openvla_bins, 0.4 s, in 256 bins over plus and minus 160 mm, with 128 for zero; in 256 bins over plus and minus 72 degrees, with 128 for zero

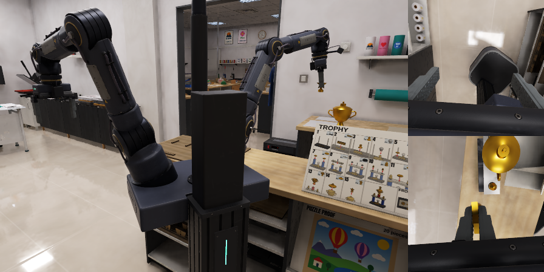R 570 -248 1198, 16 97 21, -37 25 -89, 8. L -542 -70 914, 0 96 27, 57 -22 79, 110. Base. Camera 1361, 0 -96 -27

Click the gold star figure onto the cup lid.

171 149 77 128 132 128 0 128 128 128 128 128 128 255 128 128 128
